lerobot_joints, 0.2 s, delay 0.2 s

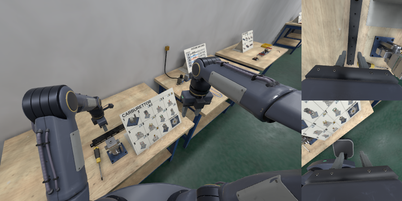R joints -72 11 -64 97 -11 82 7, 384 -205 367, 0 0 -100, 6 -100 0, 50. L joints -13 43 -30 91 0 46 -66, 509 275 113, 0 0 -100, -83 -55 1, 36. Torso joints 593. Base. Camera 55 -5 771, 72 -4 -69, -6 -100 0
{"right_j1.pos": -72.5, "right_j2.pos": 10.5, "right_j3.pos": -64.1, "right_j4.pos": 96.8, "right_j5.pos": -10.5, "right_j6.pos": 81.9, "right_j7.pos": 6.9, "right_grip.pos": 46, "left_j1.pos": -12.5, "left_j2.pos": 43.1, "left_j3.pos": -29.6, "left_j4.pos": 91.2, "left_j5.pos": 0.2, "left_j6.pos": 46.4, "left_j7.pos": -65.9, "left_grip.pos": 32, "t1.pos": 592.8, "forward.pos": 0.0, "left.pos": 0.0, "turn_left.pos": 0.0}

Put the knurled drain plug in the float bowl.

{"right_j1.pos": -72.4, "right_j2.pos": 10.5, "right_j3.pos": -64.1, "right_j4.pos": 96.8, "right_j5.pos": -10.5, "right_j6.pos": 81.9, "right_j7.pos": 6.9, "right_grip.pos": 46, "left_j1.pos": -15.2, "left_j2.pos": 47.8, "left_j3.pos": -28.3, "left_j4.pos": 86.7, "left_j5.pos": 1.2, "left_j6.pos": 47.4, "left_j7.pos": -61.6, "left_grip.pos": 27, "t1.pos": 592.7, "forward.pos": 0.0, "left.pos": 0.0, "turn_left.pos": 0.0}
